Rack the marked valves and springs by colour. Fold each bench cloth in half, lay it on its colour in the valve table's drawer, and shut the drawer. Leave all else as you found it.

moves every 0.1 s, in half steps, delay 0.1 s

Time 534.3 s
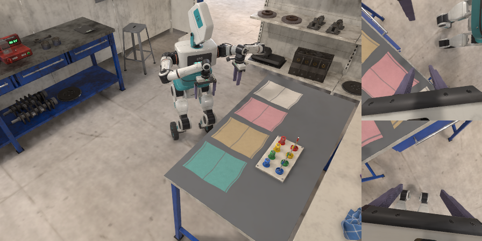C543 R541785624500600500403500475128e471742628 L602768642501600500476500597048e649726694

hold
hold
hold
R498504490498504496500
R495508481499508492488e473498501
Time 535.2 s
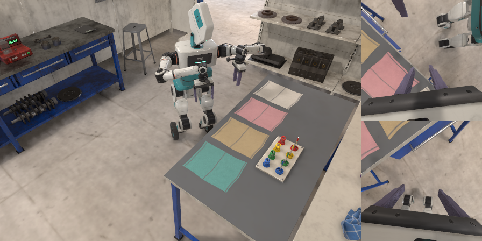C543 R539789615512599497402511486106e458743629 L602768642500600500476500597048e649726694

R484530435495524475500
R487526434493524474489
R487524434493524474500
R487524434493524474490
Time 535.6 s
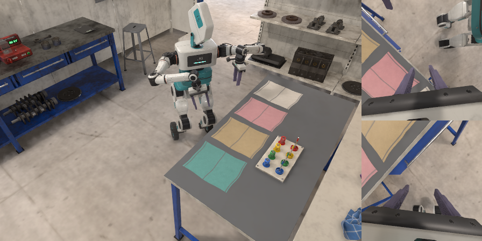C543 R536796600530595489405530504084e446751632 L602768642500600500476500597048e649726694

R485524433492526475500
R484526435492526475490
R484526432493524474500
R484526429493524474489
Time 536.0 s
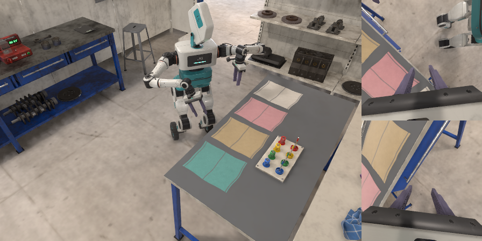C543 R533801586544587477415549519065e437758637 L602768642500600500476500597048e649726694

R485526430495526475500
R485524433495526475490
R485522433493524474500
R483522433492524475488
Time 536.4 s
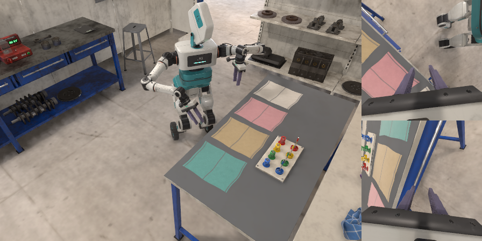C543 R530807570555576465431565532044e433765640 L602768642500600500476500597048e649726694

R483522436492524475500
R486522439494522476500
R497524451496516483500
R511524462498510490500
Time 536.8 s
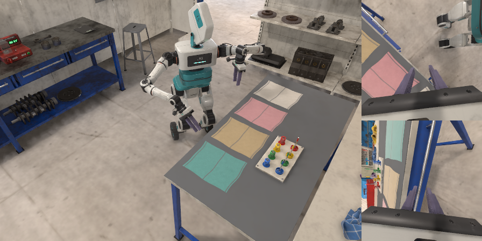C543 R526812556560564452450577539032e433771642 L602768642501600500476500597048e649726694

R519520474
R517518483
R509510492
R504504498
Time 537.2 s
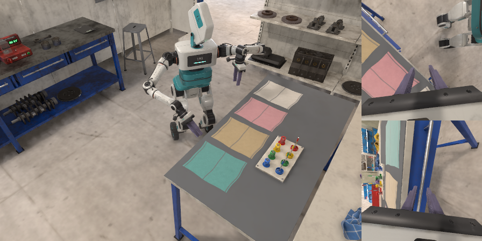C543 R529816551561562450453579540032e437773640 L602768642501600500476500597048e649726694

hold
hold
R504506495
R510512491
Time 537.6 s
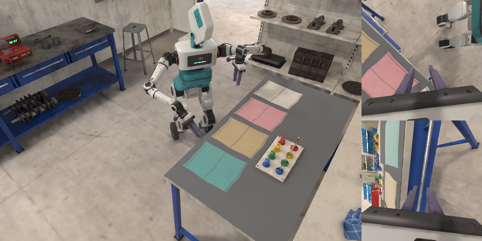C543 R530816551561562450453579540032e438773640 L602768642501600500476500597048e649726694

R517518486
R518520484
R520520483
R520520483
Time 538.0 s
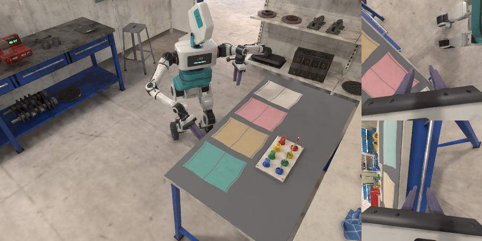C543 R533820548561562450453579540032e442775638 L602768642501600500476500597048e649726694

R517518483
R513514487
R508508494
hold
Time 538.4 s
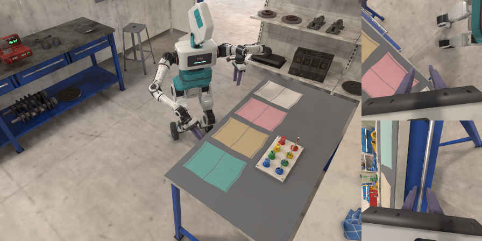C543 R537824545561562450453579540032e449776637 L602768642501600500476500597048e649726694

hold
hold
R500500500500500500468
hold
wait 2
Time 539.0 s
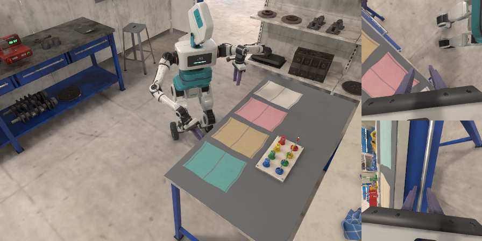C543 R537824545561562450453579540032e449776637 L602768642501600500476500597048e649726694

hold
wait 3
R492500506
R485500511
R479500519
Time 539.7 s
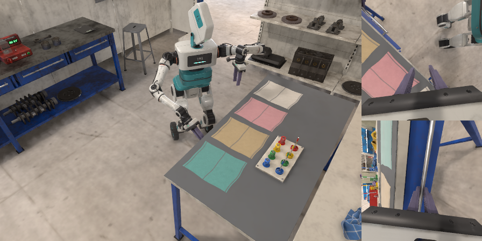C543 R537824545561561449453579539014e448777637 L602768642500600500476500597048e649726694

R472500524
R467500530502500501500
R465500533503500503500
R461500535505500507500
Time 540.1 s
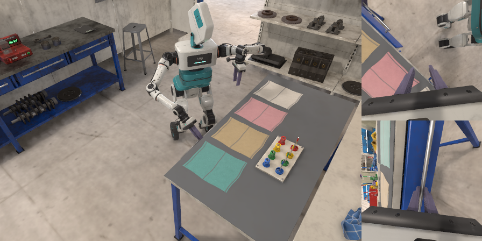C543 R531824550560561449453579540014e439776641 L602768642500600500476500597048e649726694

R458500538508500509500
R458500538508500509500
R457502537508500509500
R457502537508500509500
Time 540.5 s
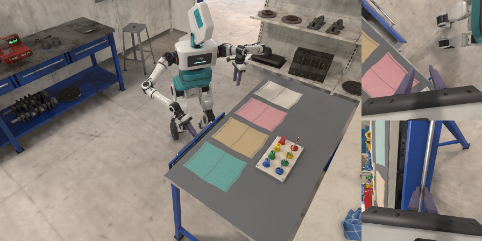C543 R521824558556567452449574543013e430773645 L602768642500600500476500597048e649726694

R457502537509500510500
R458502535509500510500e470478514
R458504535509500510500e472480515
R457504537508500509500e473484517
